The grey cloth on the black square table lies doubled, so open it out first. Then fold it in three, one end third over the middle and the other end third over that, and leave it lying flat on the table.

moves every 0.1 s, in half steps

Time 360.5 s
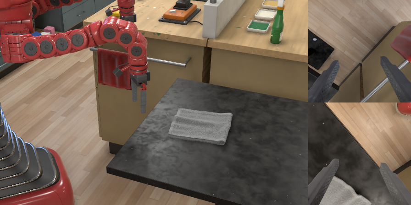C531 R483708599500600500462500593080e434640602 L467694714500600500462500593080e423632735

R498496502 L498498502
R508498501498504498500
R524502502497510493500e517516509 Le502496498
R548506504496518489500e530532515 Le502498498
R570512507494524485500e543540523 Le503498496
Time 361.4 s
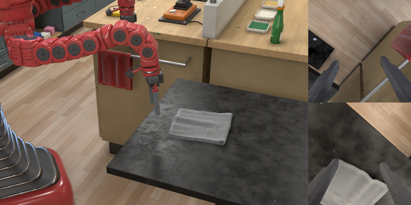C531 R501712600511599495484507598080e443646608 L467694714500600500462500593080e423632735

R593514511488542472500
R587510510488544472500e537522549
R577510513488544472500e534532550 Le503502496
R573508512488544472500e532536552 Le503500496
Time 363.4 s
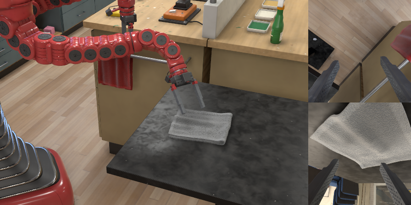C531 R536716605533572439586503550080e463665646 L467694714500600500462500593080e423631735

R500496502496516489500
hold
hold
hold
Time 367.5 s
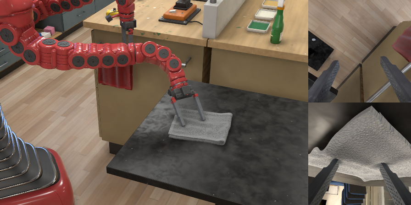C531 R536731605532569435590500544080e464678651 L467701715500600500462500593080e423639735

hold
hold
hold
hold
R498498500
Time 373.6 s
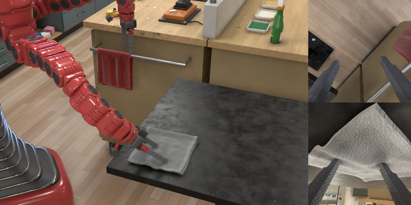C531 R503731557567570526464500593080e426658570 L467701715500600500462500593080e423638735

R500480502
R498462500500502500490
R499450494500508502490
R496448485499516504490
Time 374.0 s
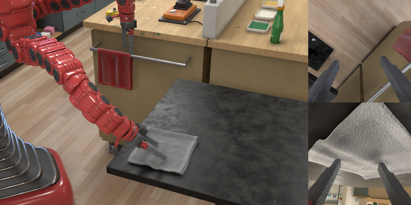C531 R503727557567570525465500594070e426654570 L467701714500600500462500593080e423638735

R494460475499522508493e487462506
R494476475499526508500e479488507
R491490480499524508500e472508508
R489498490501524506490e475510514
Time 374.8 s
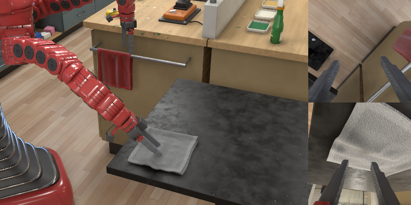C531 R502723549564576505494498600043e421650574 L467701715500600500462500593080e423639735

R488490464500546512500e496504522
R488490464500546512493e505502519
R488490464500544510500e509498518
R489490466498540510496e516496517
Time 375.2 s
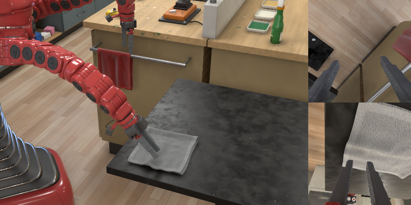C531 R500722544559580492515499599026e420650577 L467701714500600500462500593080e423639735

R488492474499532508500e516494515
R491494480499526506500e514496512
Re513498506
R495496493500510502500
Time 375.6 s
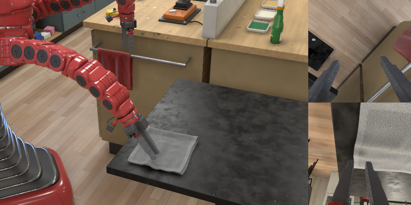C531 R499721540553583481533500594022e422650579 L467701714500600500462500593080e423639735

hold
hold
hold
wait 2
R497498504
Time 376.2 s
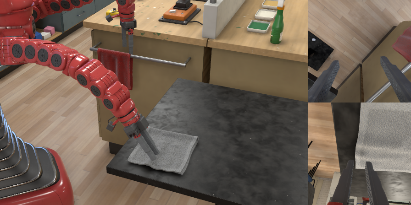C531 R499721539552583480535500594022e422649579 L467701714500600500462500593080e423639735

hold
R497498504
hold
hold
R505512505502500500496e503534494
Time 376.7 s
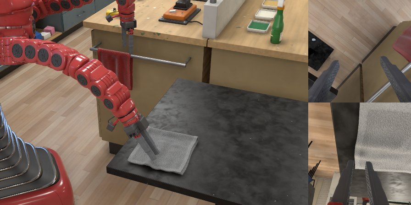C531 R499721540552583480534500594022e423649579 L467701714500600500462500593080e423639735

R511528508e503554494
R513542508e507570493
R513542506e505568497
R505540505e500558498
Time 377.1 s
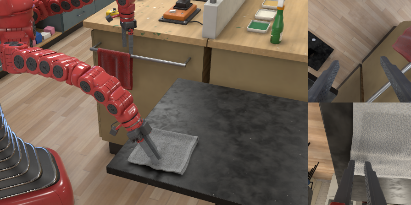C531 R501728541552583481534500594018e423658578 L467701714500600500462500593080e423639735

R500530502e498550498 Le502500498
R498518500e498534500
Re500520498
hold
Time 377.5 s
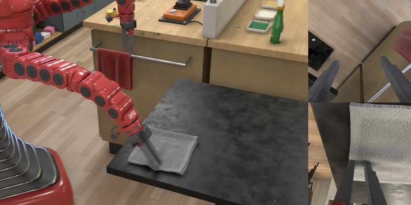C531 R501731541552583481534500594018e423664578 L467701714500600500462500593080e423640735

R498498500500500500491
R498500502500498500491
R498498502500500500491
hold
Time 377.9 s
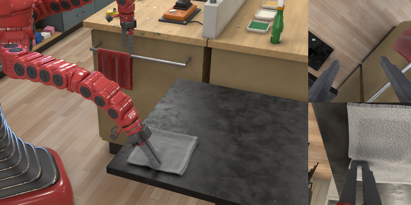C531 R501731541552583481534500594009e422664578 L467701714500600500462500593080e423639735

R500498502500500500495
hold
hold
R498498500
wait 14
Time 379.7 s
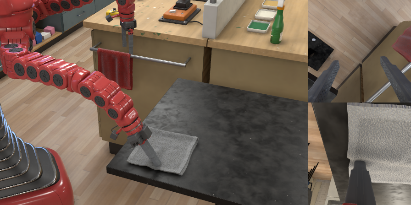C531 R501731541552583481534500594000e422664578 L467701714500600500462500593080e423639735

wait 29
R500488502
R499474504e500500502 Le503498496
R501454508e497500504 Le503498496
R504438513
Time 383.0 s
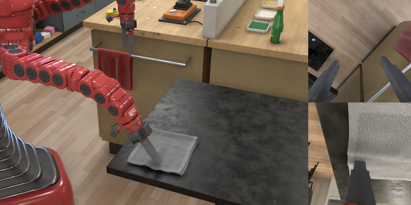C531 R501728541552583481534500594000e422664578 L467701714500600500462500593080e423639735

R506432525
R511430532e505484517 Le502498498
R507450530
hold
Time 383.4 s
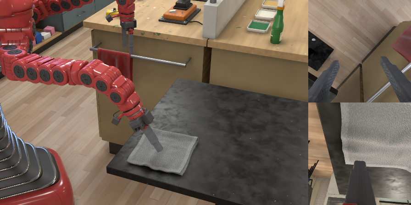C531 R503718545552583481534500594000e422662580 L467701715500600500462500593080e423639735

hold
hold
hold
R493510491500500500519
R491526480
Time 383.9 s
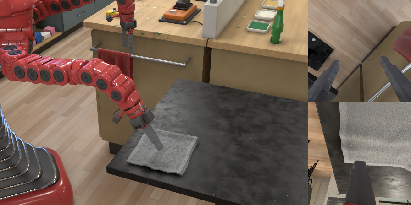C531 R503718546552583481534500594000e422662581 L467701714500600500462500593080e423639735

R486542471
R485550467498500498500
R488546474
R492540485
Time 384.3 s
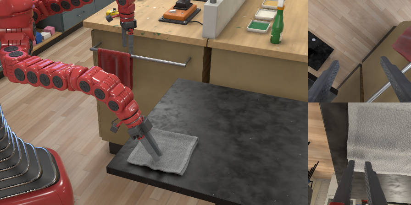C531 R501725541552583481534500594019e422666578 L467701714500600500462500593080e423639735

hold
R496514499
R496504501
hold
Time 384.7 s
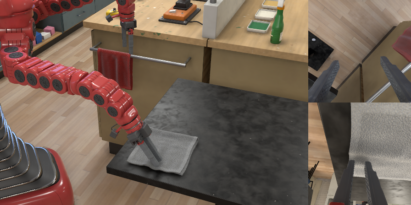C531 R501729540553583481534500594019e421668578 L467701714500600500462500593080e423639735

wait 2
R498498502
R498500502
R498504502
R498508502
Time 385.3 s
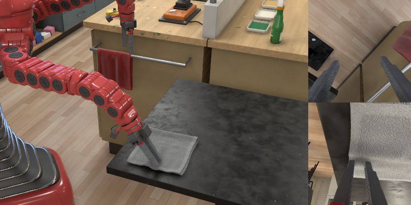C531 R501729540553583481534500594019e421668578 L467701714500600500462500593080e423639735

R498510502
R498510502
R498508500
R498508500
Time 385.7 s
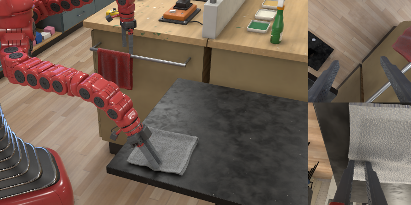C531 R501731540553583481534500594019e421669578 L467701714500600500462500593080e423639735

R498510500
R498496502
hold
hold
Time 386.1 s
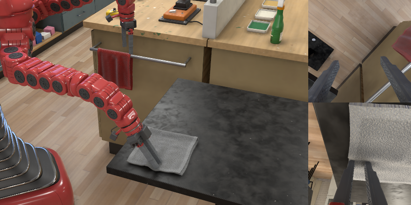C531 R501731540553583481534500594019e421670578 L467701714500600500462500593080e423639735

hold
hold
hold
R498500500500500502500
R498502500500500502491
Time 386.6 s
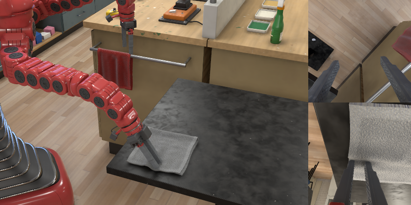C531 R501731540553583481534500594019e421669578 L467701714500600500462500593080e423639735

R498502500500500502491
R498500502500500500490
hold
R498500500
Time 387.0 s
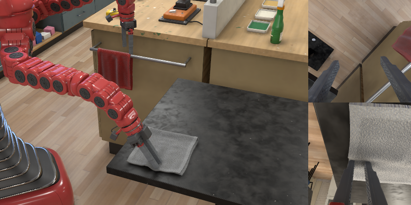C531 R501731540552583481534500594018e422669578 L467701714500600500462500593080e423639735

hold
R498500500500500500494
hold
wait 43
R498490502
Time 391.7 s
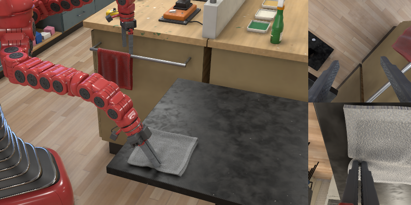C531 R501731540553583481534500594004e422669578 L467701714500600500462500593080e423639735

R499476504
R501458508
R504442515
R506432525
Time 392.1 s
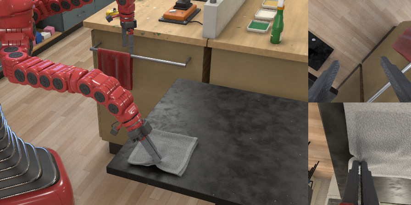C531 R502727541552583481534500594004e422667579 L467701714500600500462500593080e423639735

R509430534
R508446528500500500500
hold
hold
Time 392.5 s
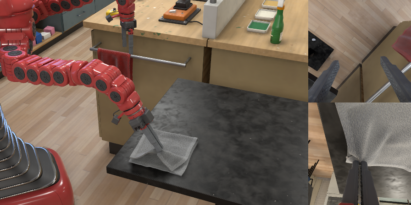C531 R503718545552583481534500594004e422663581 L467701715500600500462500593080e423639735

R499494504
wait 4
R498496500
hold
hold
hold
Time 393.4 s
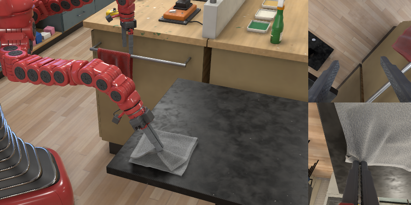C531 R503718545552583481534500594004e422662581 L467701714500600500462500593080e423639735

R499480504
R500460510
R503436519
R509420532e514474514 Le503498496
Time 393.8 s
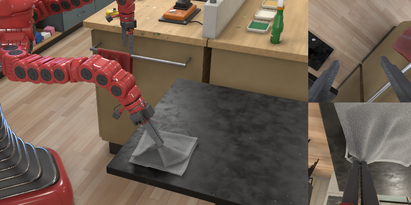C531 R503714546552583481534500594004e423660581 L467701714500600500462500593080e423639735

R514414549e522480526 Le505498497
R522412566
R527420583
R531424592e538474553 Le502500498
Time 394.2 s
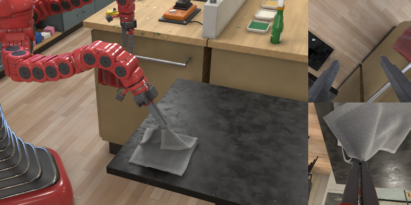C531 R507700556552583481534500594004e426657586 L467701714500600500462500593080e423639735

R533438599e543488560 Le502500500
R531450592
R527464581
R522474566
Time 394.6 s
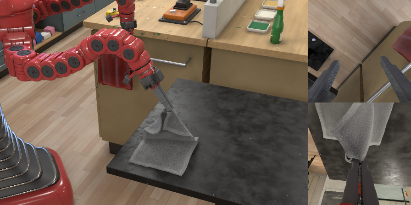C531 R512692570552583481534500594004e432655595 L467701714500600500462500593080e423639735

R513480545
hold
hold
hold
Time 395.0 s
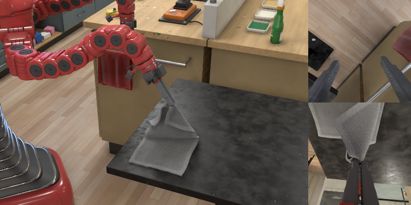C531 R514691574552583481534500594004e433653598 L467701714500600500462500593080e423639735

hold
hold
hold
hold
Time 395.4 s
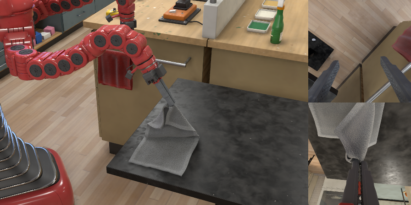C531 R514691574552583481534500594004e433653598 L467701714500600500462500593080e423639735

hold
hold
hold
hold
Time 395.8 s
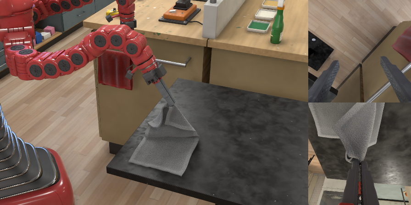C531 R514691574552583481534500594004e433653598 L467701714500600500462500593080e423639735

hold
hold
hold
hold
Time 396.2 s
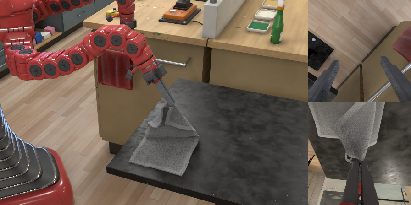C531 R514691574552583481534500594004e433653598 L467701714500600500462500593080e423639735

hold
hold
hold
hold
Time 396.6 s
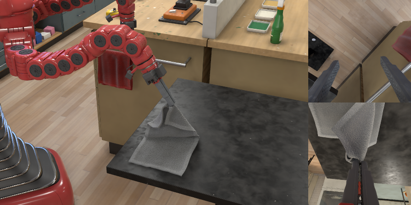C531 R514691574552583481534500594004e433653598 L467701714500600500462500593080e423639735

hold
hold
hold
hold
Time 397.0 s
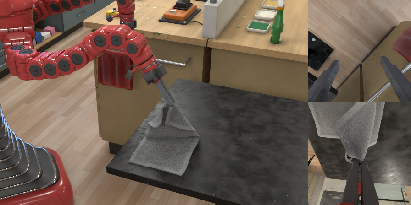C531 R514691574552583481534500594004e433653598 L467701714500600500462500593080e423639735

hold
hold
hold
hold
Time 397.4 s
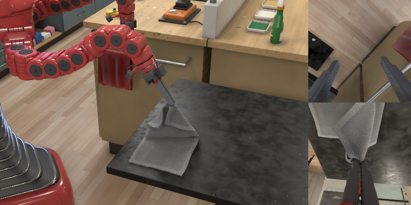C531 R514691574552583481534500594004e433653598 L467701714500600500462500593080e423639735

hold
R507502519
R518508541498500498500
R533514572499498496500e528528553
R541520594497498495500e538544579
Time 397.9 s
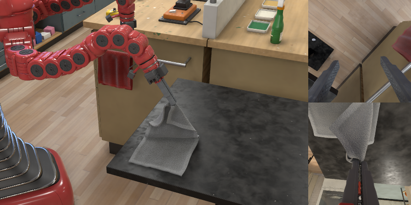C531 R516692579553583481534500594004e435654601 L467701714500600500462500593080e423639735

R547532611492498497500e552560604
R548548615486500500500e558570627
R548558617479500503500e562574644
R546564617473500506500e558572653
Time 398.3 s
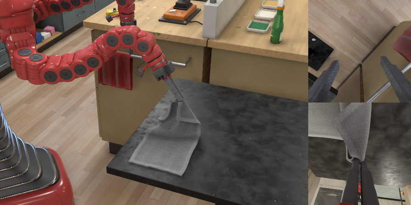C531 R524698595554581477533505594004e443664618 L467701714500600500462500593080e423639735

R542570614464500510500e557570661
R539572608457500513500e552562654
R536572601451500516500
R533568595449500516500
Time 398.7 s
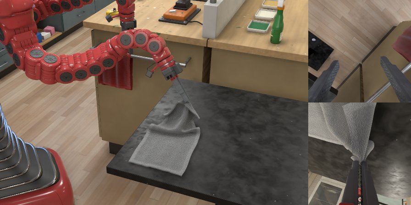C531 R530710612549579462532525591004e451674641 L467701714500600500462500593080e423639735

R530562586446500518500
R528556576448500518500
R526552567453500517500
R521546556459500516500
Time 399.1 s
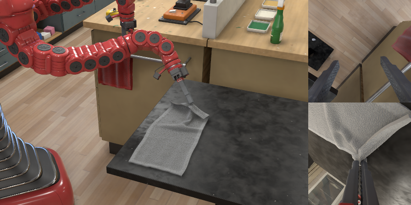C531 R536720625541570441528552581003e458675657 L467701715500600500462500593080e423639735

R513540545468500511500
R510530536476500508500
R502524527485502506500
R501512516
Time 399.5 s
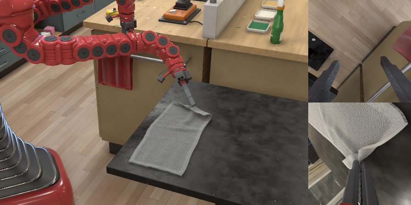C531 R539727631537562431525565572003e464674671 L467701714500600500462500593080e423639735

R494504509496500501500
hold
R494496499498500500500
L498498500
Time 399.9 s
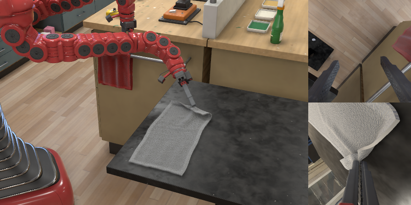C531 R539728632537561430524567571003e464675674 L467701714500600500462500593080e423639735

R494496499 L498498502
hold
hold
hold
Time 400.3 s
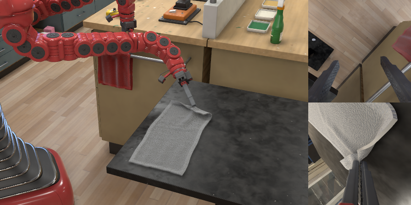C531 R539728632537561429524567570003e465675676 L467701714500600500462500593080e423639734

hold
hold
R494496499500500500519
hold
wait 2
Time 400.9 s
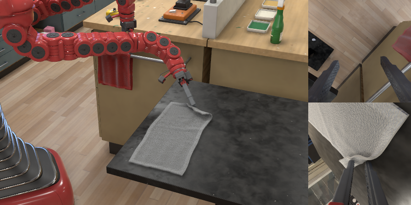C531 R539728632537561429524567570022e465675676 L467701714500600500462500593080e423639734

R494494501
R488486512
R482474525e493482495
R479470527509500497500e487468478
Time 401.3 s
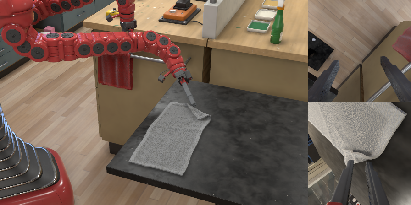C531 R538727634537561429524567570022e464674675 L467701714500600500462500593080e423639734

R480472521519502497500e489468466
R489478508533504495500e493474446
R494488501542506493500e492490440
R499494494546506493500e497496433
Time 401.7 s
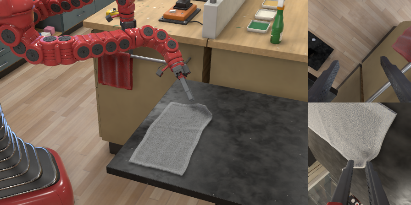C531 R537723636537568437527557578022e462670669 L467701715500600500462500593080e423639735

R501492492548506492500
R503492492548504492500
R505490493548504490500
R505492495548504490500
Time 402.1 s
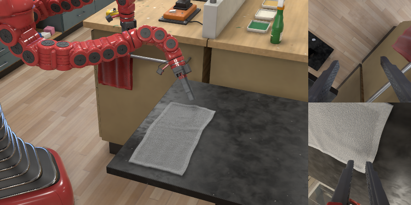C531 R537722635539579453531537587022e461671659 L467701714500600500462500593080e423639734

R505492495548504492500
R505488495544504491500
R505486495538504492500
R502490498530502493500
